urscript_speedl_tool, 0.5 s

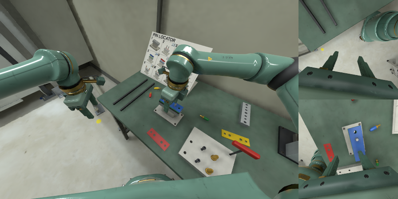R 97 362 268, 0 100 0, 67 0 74, 60. L -246 359 243, 2 100 -1, 11 -1 -99, 61. Base. Camera 502, 0 77 64, 100 0 0

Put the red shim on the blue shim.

speedl(in_tool([-0.070, -0.191, 0.111, 0.00, 0.01, 0.09]), a=5) # right
rq_move(115) # right
speedl(in_tool([0.000, 0.000, 0.000, 0.00, 0.00, 0.00]), a=5) # left
rq_move(114) # left
set_base([0.000, 0.000, 0.000])
